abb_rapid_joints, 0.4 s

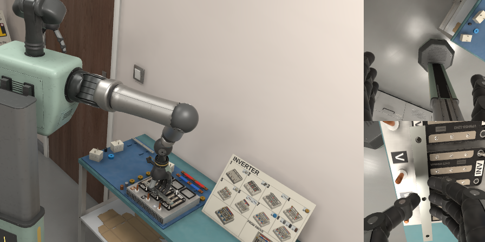R joints 56 101 -102 125 -46 -20 132, 234 -475 105, 3 -2 -100, 90 -43 4, 10, tips 0 -15 143, 23 13 146, 0 13 146, -23 13 146. L joints 150 37 -120 113 -83 46 -114, 439 208 546, 0 0 -100, 0 -100 0, 126, tips 0 76 145, 23 -74 147, 0 -74 147, -23 -74 147. Torso joints 923. Base. Camera -1084 -878 1239, 84 22 -49, 33 -93 14
T_ROB_R: MoveAbsJ [56.2,100.5,-101.8,125.0,-46.1,-20.3,131.7], vmax, fine, tool0;
T_ROB_R: g_MoveTo 10.1;
T_ROB_R: Set_thumb [0.0,-14.7,143.5];
T_ROB_R: Set_index [23.0,13.1,146.1];
T_ROB_R: Set_middle [0.0,13.1,146.1];
T_ROB_R: Set_ring [-23.0,13.1,146.0];
T_ROB_L: MoveAbsJ [150.1,37.2,-119.6,113.1,-83.4,45.8,-113.9], vmax, fine, tool0;
T_ROB_L: g_MoveTo 126.1;
T_ROB_L: Set_thumb [0.0,75.7,144.9];
T_ROB_L: Set_index [23.0,-74.1,146.5];
T_ROB_L: Set_middle [0.0,-74.1,146.5];
T_ROB_L: Set_ring [-23.0,-74.1,146.5];
Set_torso [923.0];
Set_base [0.0,0.0,0.0];

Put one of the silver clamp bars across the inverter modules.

T_ROB_R: MoveAbsJ [56.0,100.5,-101.9,125.3,-45.8,-21.0,131.8], vmax, fine, tool0;
T_ROB_R: g_MoveTo 0.0;
T_ROB_R: Set_thumb [0.0,7.7,131.9];
T_ROB_R: Set_index [23.0,-0.7,140.2];
T_ROB_R: Set_middle [0.0,0.2,141.1];
T_ROB_R: Set_ring [-23.0,0.1,140.9];
